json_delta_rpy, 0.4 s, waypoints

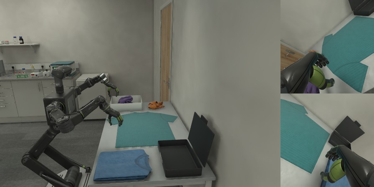R 498 -246 200, -1 0 -100, 100 -1 -1, 51, tips 15 14 124, 21 80 126, 4 80 125, -12 81 122, -27 82 109. L 435 288 258, 0 0 -100, -100 1 0, 51, tips 15 -13 124, 21 -80 126, 4 -80 125, -12 -81 122, -27 -82 109. Base. Camera 645 -1581 852, 3 95 -30, 100 -4 -2

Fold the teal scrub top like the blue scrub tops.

{"right": {"position": {"x": 3.0, "y": 2.6, "z": -50.4}, "rotation": {"roll": -0.1, "pitch": -0.3, "yaw": 0.0}, "grip": 0.31, "thumb": {"thumb_x": 0.9, "thumb_y": 12.2, "thumb_z": -1.5}, "index": {"index_x": 0.0, "index_y": -8.6, "index_z": -1.0}, "middle": {"middle_x": 0.0, "middle_y": -5.7, "middle_z": -1.0}, "ring": {"ring_x": 0.0, "ring_y": -4.4, "ring_z": 0.0}, "little": {"little_x": 0.0, "little_y": -4.2, "little_z": 0.0}}, "left": {"position": {"x": -24.0, "y": -19.7, "z": -63.8}, "rotation": {"roll": 0.1, "pitch": 0.0, "yaw": 0.0}, "grip": 0.37, "thumb": {"thumb_x": 0.5, "thumb_y": -8.2, "thumb_z": -0.5}, "index": {"index_x": 0.0, "index_y": 6.4, "index_z": -0.5}, "middle": {"middle_x": 0.0, "middle_y": 5.4, "middle_z": 0.0}, "ring": {"ring_x": 0.0, "ring_y": 4.4, "ring_z": 0.0}, "little": {"little_x": 0.0, "little_y": 5.2, "little_z": 0.0}}}
